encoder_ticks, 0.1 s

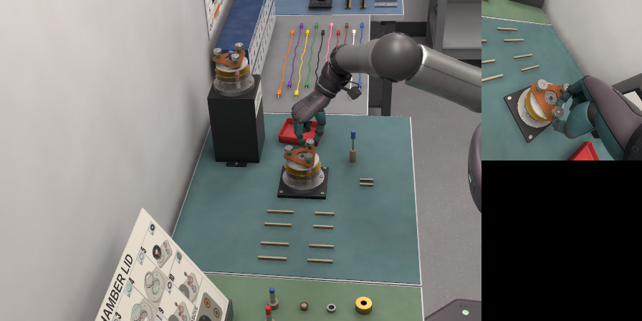R joints -23 60 -65 102 100 73 -114, 557 -87 124, 0 0 -100, 83 56 0, 13, tips 12 26 124, 19 64 126, 7 45 69, -10 42 62, -21 41 55. Torso joints 753. Base. Camera 308 1378 1180, 23 -77 -60, -97 -23 -8
1790,2727,1314,3206,3188,2883,748,13,12,26,124,19,64,126,7,45,69,-10,42,62,-21,41,55,753,0,0,2048

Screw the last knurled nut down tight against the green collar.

1790,2727,1314,3206,3188,2883,748,4,1,33,124,30,58,125,7,44,68,-10,41,62,-21,41,55,753,0,0,2048
